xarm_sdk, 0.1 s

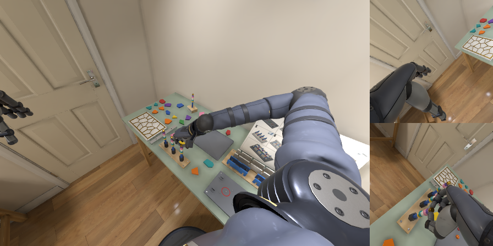R 455 -222 146, -1 0 -100, 87 50 -1, 3, tips 17 33 106, 19 58 108, 6 45 64, -10 42 58, -22 41 52. L 548 216 439, 0 0 -100, -100 0 0, 96, tips 15 12 123, 21 -106 124, 4 -106 125, -13 -107 122, -28 -104 102. Base. Head -31 44. Camera 121 -43 668, 62 -37 -69, -51 -86 0
right.set_servo_cartesian([454.6, -221.8, 146.4, -179.6, -0.3, 119.8])
right.set_gripper_position(25)
right.move_thumb(17.2, 33.5, 106.3)
right.move_index(18.7, 58.0, 107.8)
right.move_middle(6.4, 44.7, 64.0)
right.move_ring(-10.4, 41.6, 57.9)
right.move_little(-21.6, 41.3, 52.4)
left.set_servo_cartesian([548.4, 216.4, 438.9, 179.9, 0.0, -89.9])
left.set_gripper_position(850)
left.move_thumb(15.1, 12.0, 123.1)
left.move_index(21.1, -105.7, 124.2)
left.move_middle(4.0, -106.2, 125.3)
left.move_ring(-12.6, -106.9, 121.5)
left.move_little(-28.1, -104.4, 102.2)
base.move(0.0, 0.0, 0.0)
head.move(-30.8, 43.5)

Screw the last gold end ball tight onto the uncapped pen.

right.set_servo_cartesian([454.8, -221.9, 146.3, -180.0, 0.1, 99.8])
right.set_gripper_position(5)
right.move_thumb(17.5, 36.0, 104.8)
right.move_index(18.4, 54.3, 106.6)
right.move_middle(6.4, 44.7, 63.9)
right.move_ring(-10.5, 41.8, 57.8)
right.move_little(-21.2, 41.3, 52.3)
left.set_servo_cartesian([548.7, 216.7, 438.7, 179.9, 0.0, -89.9])
head.move(-30.7, 43.6)
